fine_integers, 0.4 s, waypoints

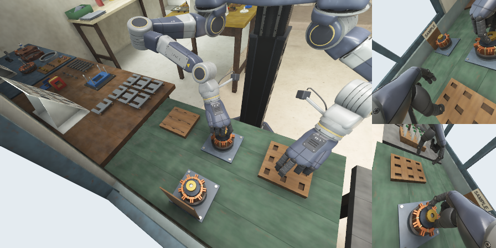R 425 1 897, 0 0 -100, 67 74 0, 6, tips -3 32 125, 33 61 125, 7 44 69, -9 41 62, -21 40 56. L 464 242 922, 0 0 -100, -91 43 0, 64, tips 15 -7 124, 23 -86 125, 6 -86 125, -10 -40 66, -21 -39 60. Base. Camera 780 165 1441, -46 -45 -77, -53 83 -17
42520,80,89718,-11239,-29328,52,565,-335,3223,12458,3305,6149,12537,656,4427,6905,-945,4106,6205,-2127,4029,5586,46350,24233,92173,16826,-26493,-16,6402,1508,-735,12449,2338,-8635,12542,607,-8640,12511,-993,-4027,6561,-2128,-3882,5971,0,0,0

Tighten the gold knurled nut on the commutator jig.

42518,80,89725,-11240,-29328,47,0,803,3771,12458,2605,5507,12346,655,4427,6827,-947,4104,6121,-2082,4035,5509,46321,24314,92184,16828,-26496,-25,6488,1505,-765,12449,2336,-8653,12542,604,-8657,12513,-1003,-4081,6425,-2109,-3884,5983,13,-21,-2
